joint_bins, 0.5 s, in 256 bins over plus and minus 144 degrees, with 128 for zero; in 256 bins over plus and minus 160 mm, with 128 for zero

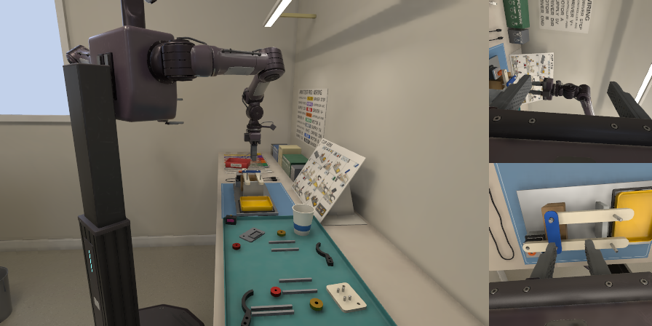R joints 93 24 -114 82 -68 6 10, 528 -123 1049, 1 0 -100, -66 -75 0, 41. L joints 28 105 -82 120 47 34 -13, 429 305 1240, 71 -71 0, 0 0 100, 110. Torso joints 929. Base. Camera -413 -919 1349, 72 65 -26, 67 -74 2

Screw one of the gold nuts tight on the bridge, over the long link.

130 147 125 145 129 122 121 98 128 128 128 128 128 128 128 255 128 128 128 128
